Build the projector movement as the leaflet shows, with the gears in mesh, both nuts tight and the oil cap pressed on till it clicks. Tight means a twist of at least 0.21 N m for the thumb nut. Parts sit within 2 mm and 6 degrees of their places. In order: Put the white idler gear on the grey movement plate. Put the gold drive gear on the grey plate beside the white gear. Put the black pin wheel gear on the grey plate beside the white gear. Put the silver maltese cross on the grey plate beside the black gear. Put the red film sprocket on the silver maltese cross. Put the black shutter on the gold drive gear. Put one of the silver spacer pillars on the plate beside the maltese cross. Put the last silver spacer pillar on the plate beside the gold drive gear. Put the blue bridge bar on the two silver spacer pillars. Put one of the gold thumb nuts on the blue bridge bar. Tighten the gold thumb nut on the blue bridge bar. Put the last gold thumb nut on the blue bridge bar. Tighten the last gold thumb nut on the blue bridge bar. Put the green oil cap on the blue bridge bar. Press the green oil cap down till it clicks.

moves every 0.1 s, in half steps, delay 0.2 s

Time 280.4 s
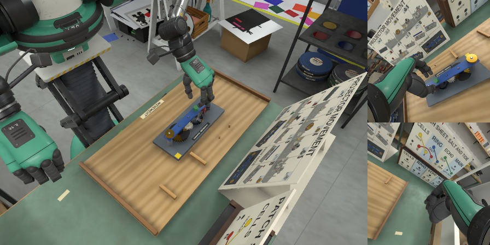C552 R440615311500600500571500430000t521544580i517548624m506544575r490540566l478538559e342595338 L511646390499600502423498564032t515477624i524430625m506430625r490459563l478460557e509573485

L458448578
L458462578e486502574
L464472563
L474482544
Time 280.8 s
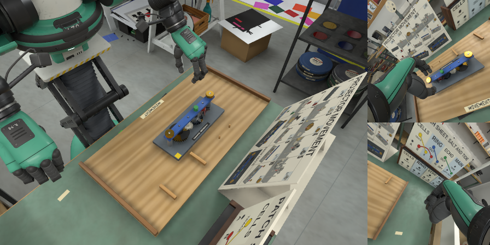C552 R439615311500600500571500430000t521544580i517548624m506544575r490540566l478538559e342595338 L504631402500600501423499564041t514481624i524425625m506425626r490460566l479461559e507571500

L487490521
hold
L500500500
hold
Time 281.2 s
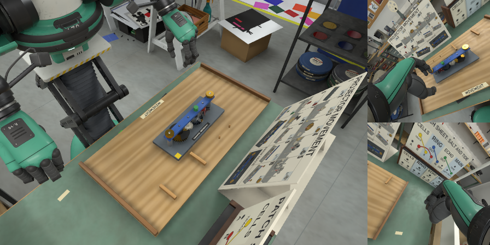C552 R439615311500600500571500430000t521544580i517548624m506544575r490540566l478538559e342595338 L499627412500600501423499564041t514481624i524425625m506425626r490460566l479461559e505572509

Ri500501500
Rt500501508i499509503m500500504r500500501
Rt498492529i499526505m499501520r500498513l500499506
Rt496468542i500544502m498522541r499507537l500501526
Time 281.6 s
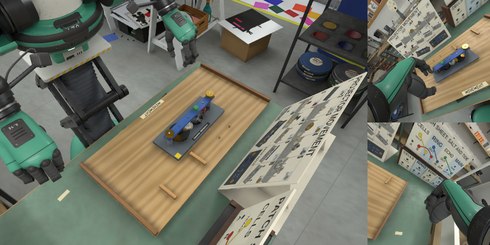C552 R440615311500600500571500430000t521544581i517548624m506544575r490540566l478538559e342595338 L499627412500600502423498564041t514481624i524425625m506425626r490460566l479461559e505572509

Rt495449534i503542499m498555544r497544553l497525546
Rt496454515i505533495m499553528r498561541l493554540
Rt498472500m500536509r499552517l493558518
Rt499488497m500517500r500524501l497542497
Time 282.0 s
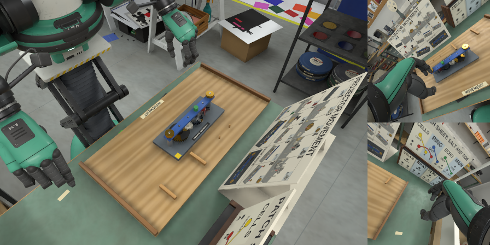C552 R440615311500600500571500430064t516507626i518594627m504578623r488562616l475548599e342595338 L499627412499600502423498564041t514481624i524425625m506425626r490460566l479461559e505572509

Rm500509500r500513498l501516495
Rl501508496
Rr500506499l501504498
Rm500501500
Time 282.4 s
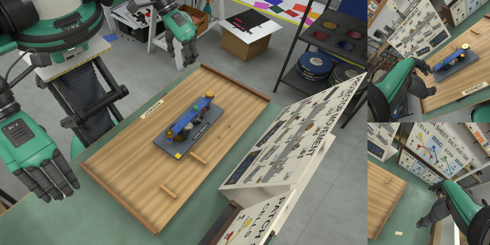C552 R440615311500600500571500430096t515488623i521601626m504605625r488603622l472601604e342595338 L499627412499600502423498564041t514481624i524425625m506425626r490460566l479461559e505572509

hold
hold
hold
hold
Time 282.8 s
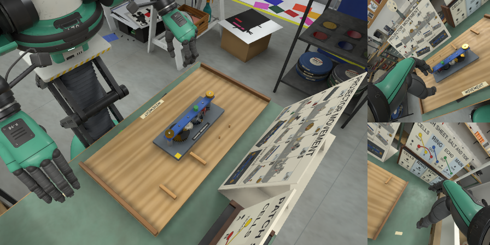C552 R440615311500600500571500430096t515487623i521601626m504606625r488607622l472604602e342595338 L499627412499600502423498564041t514481624i524425625m506425626r490460566l479461559e505572509

hold
hold
hold
hold
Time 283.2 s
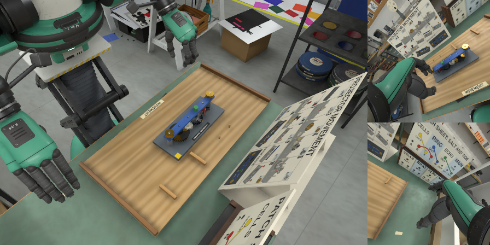C552 R440615311500600500571500430096t515487623i521601626m504606625r488607622l472604602e342595338 L499627412499600502423498564041t514481624i524425625m506425626r490460566l479461559e505572509

hold
hold
hold
hold
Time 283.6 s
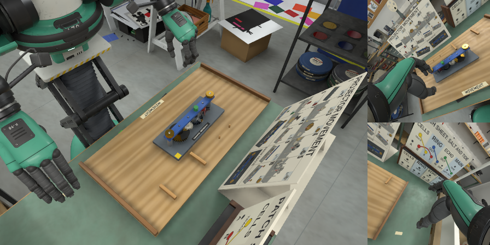C552 R440615311500600500571500430096t515487623i521601626m504606625r488607622l472604602e342595338 L499627412499600502423498564041t514481624i524425625m506425626r490460566l479461559e505572509

done
